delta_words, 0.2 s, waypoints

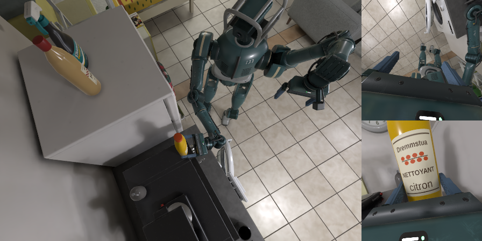R -56 864 138, -93 -31 -18, -19 1 98, 84. L 402 665 294, 0 100 0, -96 0 29, 110. Camera 1215, -7 95 31, 100 7 0

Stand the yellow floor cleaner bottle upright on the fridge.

R right 3 up 19 away 1 close 6
